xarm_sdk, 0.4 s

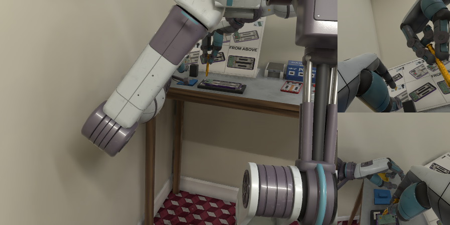R 589 256 939, 0 12 -99, 63 77 9, 0, tips 22 49 153, 25 67 154, 9 56 79. L 673 355 903, 88 -31 -36, -41 -10 -91, 12, tips 22 -35 154, 23 -82 155, 9 -54 92. Base. Camera -817 214 1254, 92 13 -37, 15 -99 3
right.set_servo_cartesian([589.2, 255.8, 939.4, 174.5, -4.6, 141.1])
right.set_gripper_position(0)
right.move_thumb(22.2, 49.0, 153.1)
right.move_index(24.8, 66.8, 154.2)
right.move_middle(8.8, 55.9, 78.8)
left.set_servo_cartesian([673.3, 354.6, 902.7, -111.8, -12.5, -104.5])
left.set_gripper_position(89)
left.move_thumb(21.5, -34.9, 153.5)
left.move_index(23.5, -81.7, 154.8)
left.move_middle(8.7, -53.9, 92.5)
base.move(0.0, 0.0, 0.0)

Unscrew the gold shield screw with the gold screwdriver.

right.set_servo_cartesian([588.9, 256.0, 937.4, 174.5, -5.2, 142.4])
right.move_thumb(25.6, 65.4, 147.5)
right.move_index(27.8, 49.9, 147.4)
right.move_middle(8.8, 55.9, 79.3)
left.set_servo_cartesian([673.3, 354.9, 902.1, -111.8, -12.5, -104.5])
left.set_gripper_position(92)
left.move_thumb(21.7, -34.7, 153.6)
left.move_index(23.4, -81.8, 154.8)
left.move_middle(8.6, -54.2, 92.8)
base.move(0.0, 0.1, 0.0)
